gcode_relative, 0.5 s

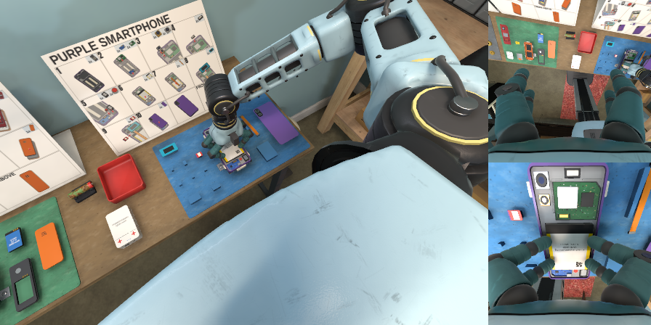R 388 -228 864, -1 -1 -100, -14 -99 1, 44, tips 19 -30 115, 19 30 115, -19 30 115, -19 -30 115. L 508 172 1317, 0 0 -100, 0 -100 0, 112, tips 19 66 131, 19 -66 131, -19 -66 131, -19 66 131. Base. Head -40 64. Camera 102 -44 1460, 33 -28 -90, -65 -76 0

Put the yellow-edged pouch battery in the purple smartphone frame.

T1 G91 G1 X0.4 Y1.4 Z-4.7 A0.4 B-0.2 C-0.5 S28.9
